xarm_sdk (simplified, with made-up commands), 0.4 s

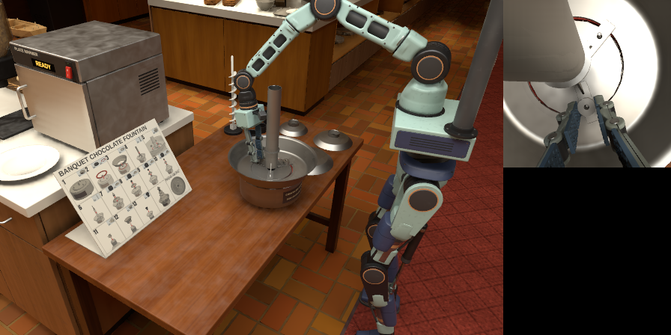R 545 85 142, -21 9 -97, 37 93 0, 24. Base. Camera 151 1313 923, 27 -80 -54, -95 -33 1
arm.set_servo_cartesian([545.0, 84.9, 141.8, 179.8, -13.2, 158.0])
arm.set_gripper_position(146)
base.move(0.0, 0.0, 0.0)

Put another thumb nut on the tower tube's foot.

arm.set_servo_cartesian([544.0, 82.9, 140.8, 179.7, -13.3, 141.6])
arm.set_gripper_position(83)
